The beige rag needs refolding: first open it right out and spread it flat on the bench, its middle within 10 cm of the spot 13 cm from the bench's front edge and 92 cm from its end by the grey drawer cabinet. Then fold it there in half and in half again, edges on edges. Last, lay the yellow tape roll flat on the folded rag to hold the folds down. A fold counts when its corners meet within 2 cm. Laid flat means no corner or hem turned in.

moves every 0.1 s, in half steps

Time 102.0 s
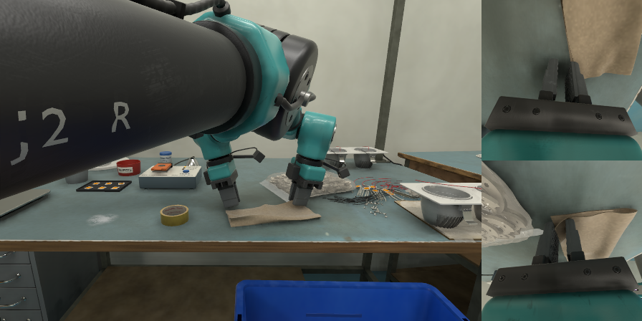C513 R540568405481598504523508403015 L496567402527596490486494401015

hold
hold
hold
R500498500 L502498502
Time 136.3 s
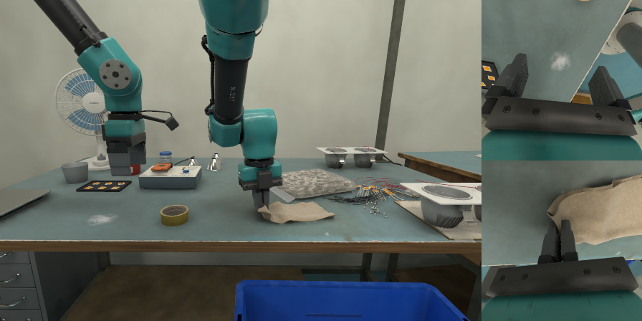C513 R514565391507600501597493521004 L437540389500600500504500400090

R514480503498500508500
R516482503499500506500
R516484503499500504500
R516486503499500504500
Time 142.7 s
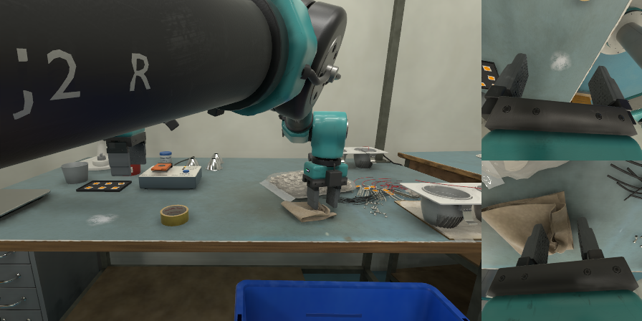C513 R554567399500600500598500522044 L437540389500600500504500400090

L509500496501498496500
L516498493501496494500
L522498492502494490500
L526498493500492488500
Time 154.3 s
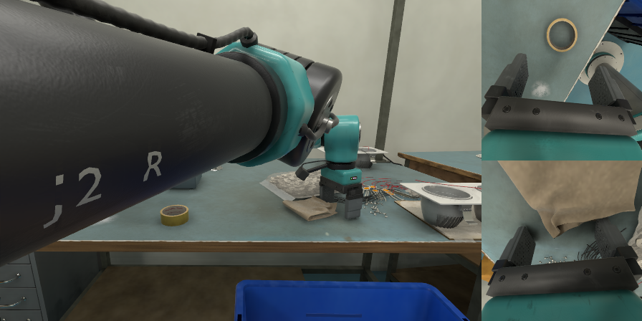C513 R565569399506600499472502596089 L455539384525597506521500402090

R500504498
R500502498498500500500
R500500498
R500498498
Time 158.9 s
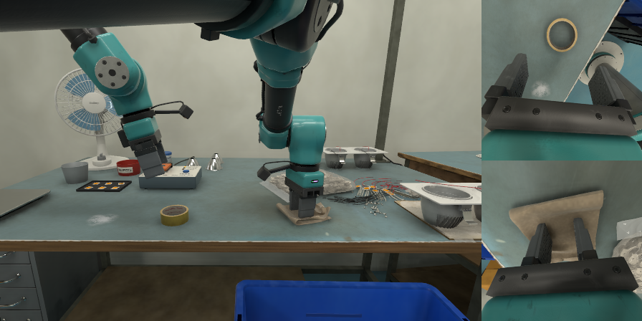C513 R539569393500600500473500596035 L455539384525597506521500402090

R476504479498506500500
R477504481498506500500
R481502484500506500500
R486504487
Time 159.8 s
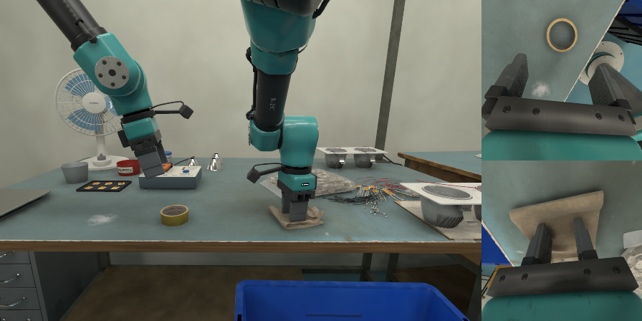C513 R533569388500600501478499598035 L455539384525597506521500402090

R498498500
R498494500
R500488500
R500486500498498500500
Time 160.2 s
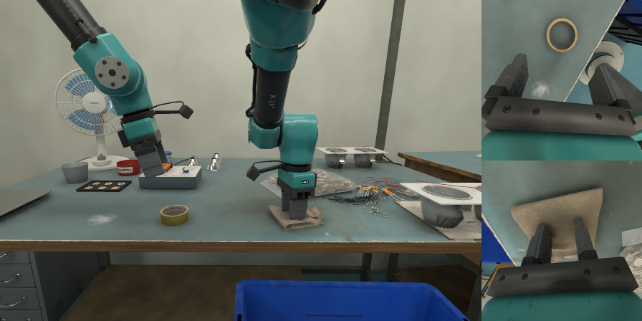C513 R533567388500600500478500598035 L455539384525597506521500402090

R500488500498494500500
R502492502496482499500
R505494503495472497500
R505498505495468497500
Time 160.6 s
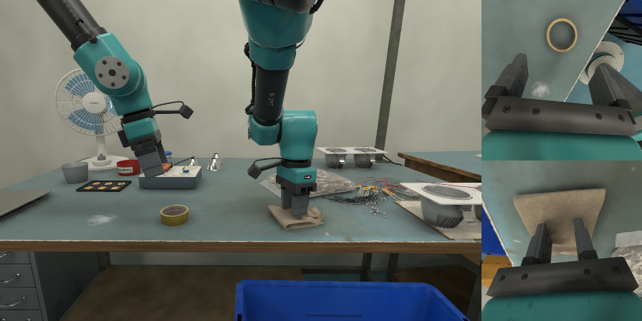C513 R534566388502600497463503593035 L455539384525597506521500402090

R507498505495468497500
R509498508495470497500
R509498506495470497500
R509500506495468497500
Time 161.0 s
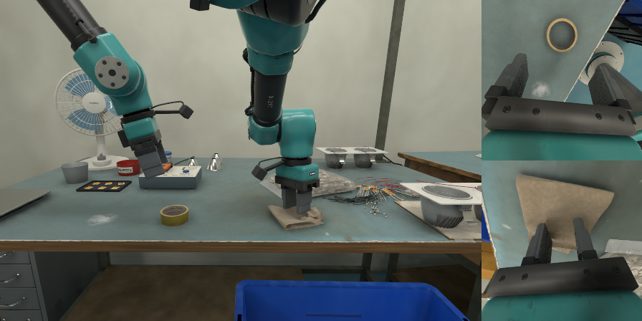C513 R536565390505600494442508581035 L455539384525597506521500402090

R509500506495468495500
R507500505495468495500
R505498505495470497500
R504504503495478497500
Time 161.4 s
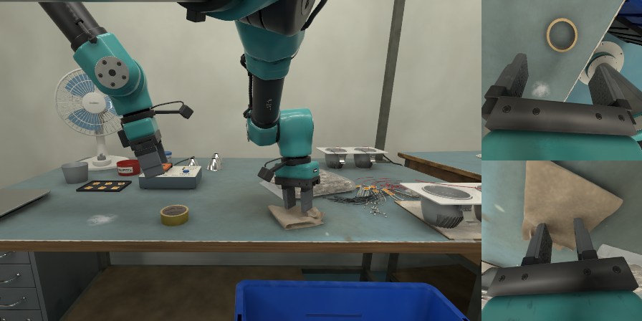C513 R537565391509599492427512567035 L455539384525597506521500402090

R502508500495488495500
R500512500
R500514500498500498500
R500512500498500498500
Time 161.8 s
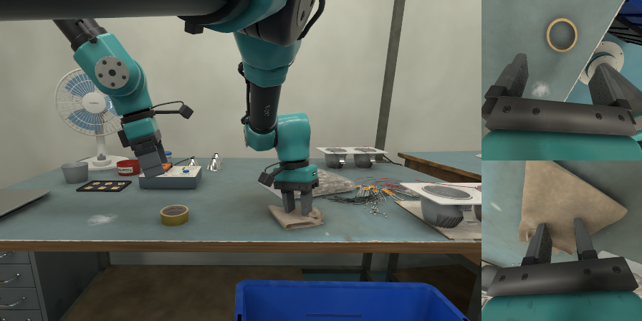C513 R537567391512599490424516563035 L455539384525597506521500402090

R500506500500500500508
R502504498502500502500
R505504495503500505514
R505506493505500505500
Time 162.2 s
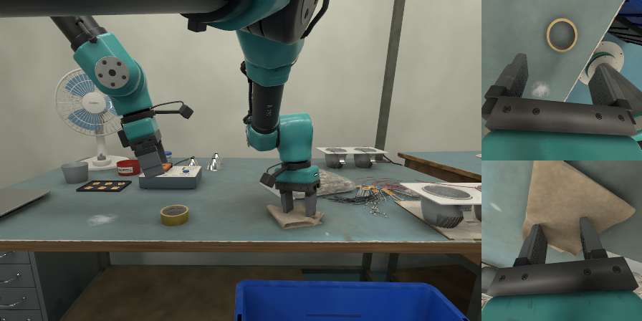C513 R538568391511599492423514563050 L455539384525597506521500402090

R505506493505500505507
R505506495503500505500
R505506495501500504507
R507506493501500504500
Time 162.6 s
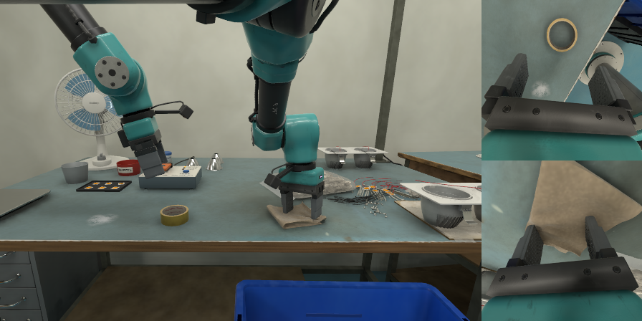C513 R539568390507600495423509563063 L455539384525597506521500402090

R505506493503500505507
R506506491503502505500
R505506493501502504507
R507504493502500502500
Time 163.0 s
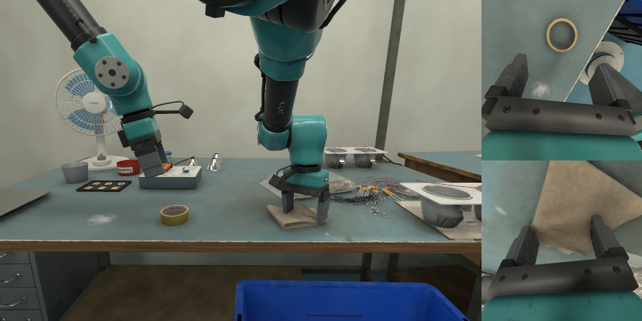C513 R540568388503600497423505564077 L455539384525597506521500402090

R507504495502500502505
R507506495502500502500
R505506497502500502500
hold
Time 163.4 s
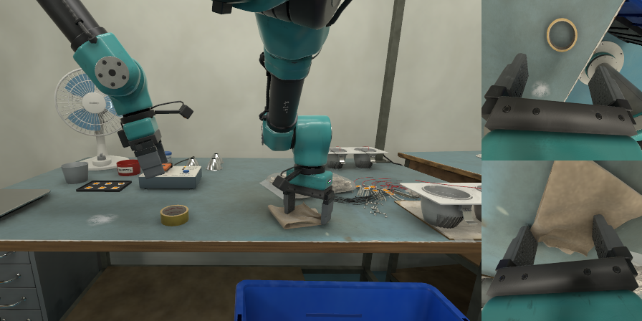C513 R542569388502600499423502564082 L455539384525597506521500402090

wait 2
R500502498
R500498498
R500494498
R500488500
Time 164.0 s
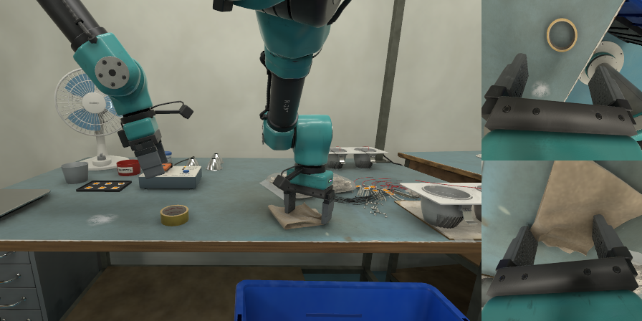C513 R542568387502600499423502564082 L455539384525597506521500402090

R500482500
R500478500
R500480500500508500500
R500484500502516498500
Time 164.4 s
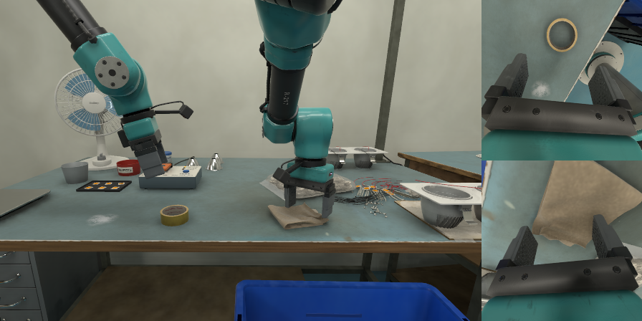C513 R542564387502600499424502566082 L455539384525597506521500402090

R498486502502524498500
R496486501502532498500
R496488501502534498500
R496488501502534498500
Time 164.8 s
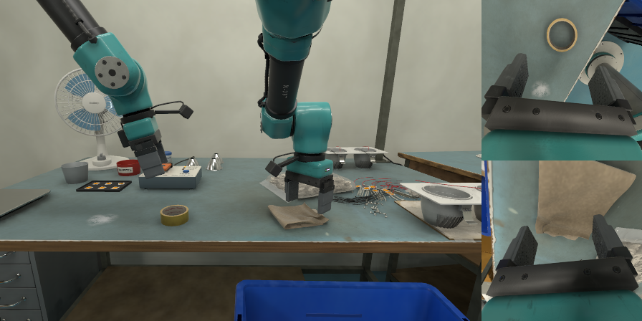C513 R541561387503600500441502580082 L455539384525597506521500402090

R494490501503534496500
R494490501503534496500
R493492503502534498500
R491494502502534498500
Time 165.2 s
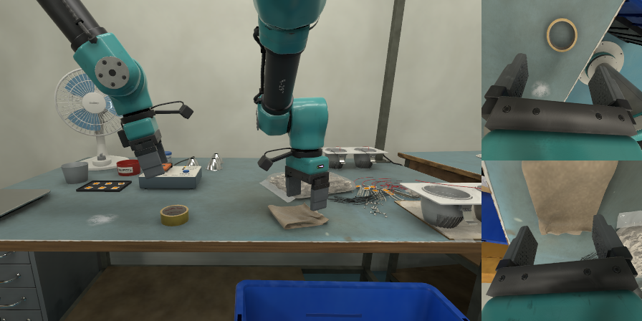C513 R540559388505600501460501592082 L455539384525597506521500402090

R489494502503534496500
R489494502503534496500
R489496502502532498500
R489498502502528498500
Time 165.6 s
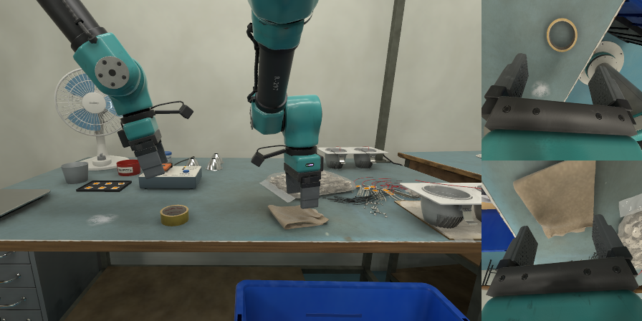C513 R538558388507600502486500599082 L455539384525597506521500402090

R491498502502524498500
R493498503502518498500
R496500501502512500500
R496500501500508500500
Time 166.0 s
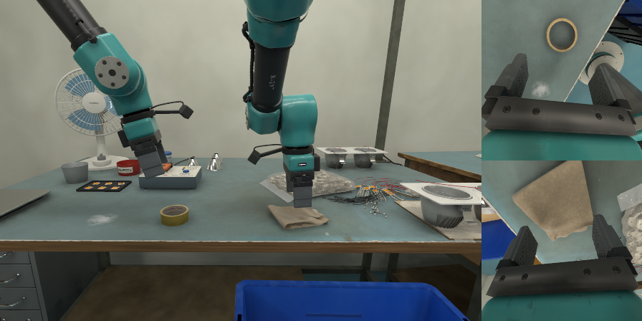C513 R536558389509600502502498600082 L455539384525597506521500402090

hold
hold
hold
R502500500500502500500
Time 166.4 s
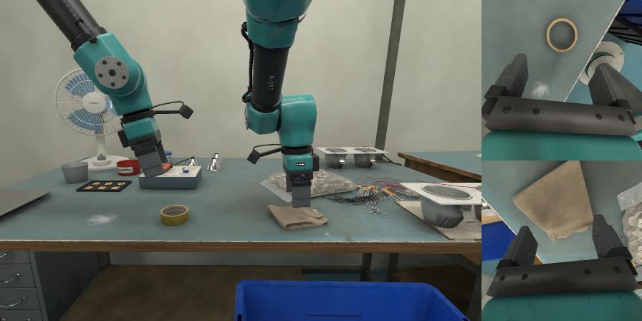C513 R535558389509600502505498600082 L455539384525597506521500402090

R502500500500504500500
R504502501500510502500
R506502501500516502500
R508502502500520502500
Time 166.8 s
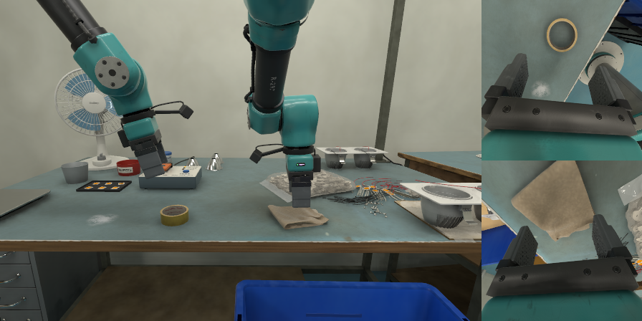C513 R537558389508600501514498599082 L455539384525597506521500402090

R508502502500524502495
R510504502499530504500
R512504502499534504500
R512504502500534502500
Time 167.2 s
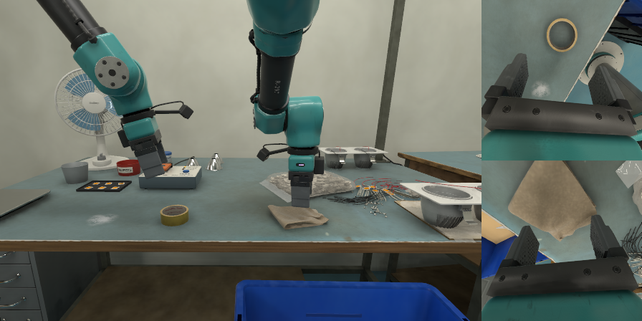C513 R539559389505600499536499593077 L455539384525597506521500402090

R512502502500536502495
R512502502499536504500
R514504503501534504500
R512504502501534504500
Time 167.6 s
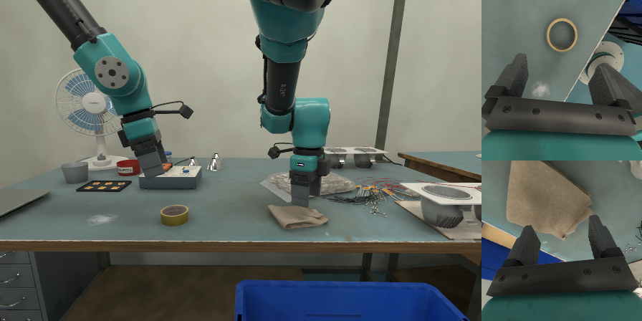C513 R542559390502600498560500580072 L455539384525597506521500402090

R512504502499534504496
R511502504499536504500
R512502502499536504500
R512504502499534504500
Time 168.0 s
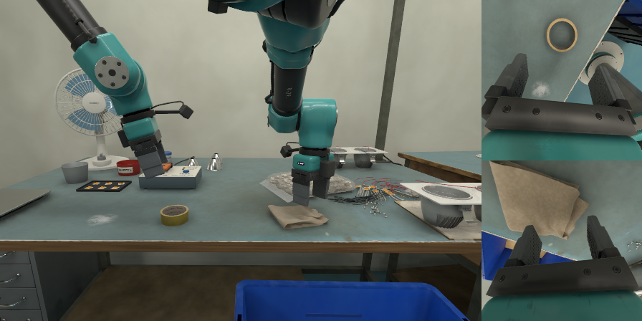C513 R544560391498600497579503561068 L455539384525597506521500402090

R511504504499534504500
R511504504500534502500
R512502502500534502500
R512504500499532504500
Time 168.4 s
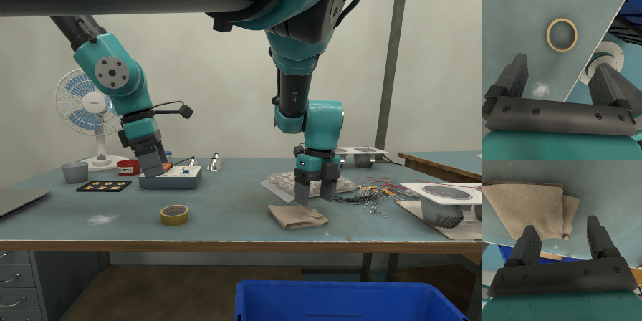C513 R547560391495600498592505539068 L455539384525597506521500402090

R510504502499528504500
R506504501500522502500
R504500501500516500492
R504500501500512500500
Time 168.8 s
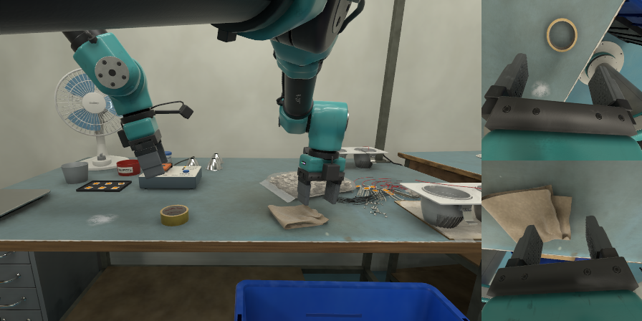C513 R548561391494600498597506524060 L455539384525597506521500402090

R502500500500508502500
R502500500
hold
hold
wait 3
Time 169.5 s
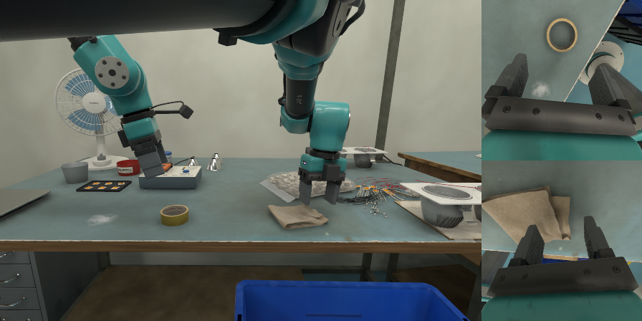C513 R548561392493600498597507521060 L455539384525597506521500402090

R497508493499500506500
R495518487498500512495
R494522489497500514500
R495520495498500512495
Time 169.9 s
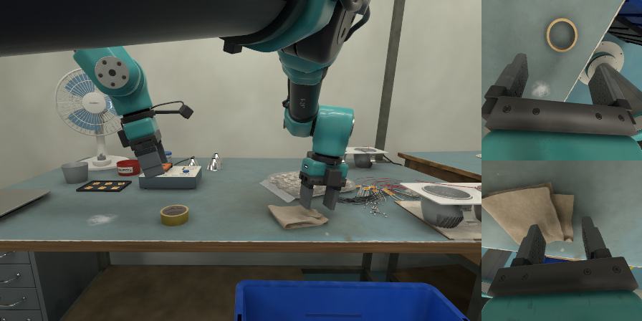C513 R548563390487599497597513521055 L455539384525597506521500402090

R498522498498500512500
R500518500498500510500
R498514502
R494510499
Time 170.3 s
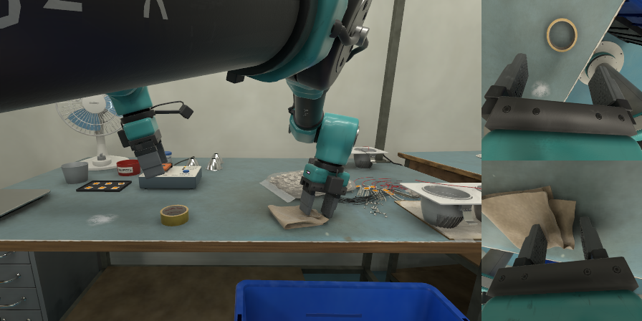C513 R547568390480598496596521521050 L455539384525597506521500402090

R492504498
R490502498
R488502498
R488502498
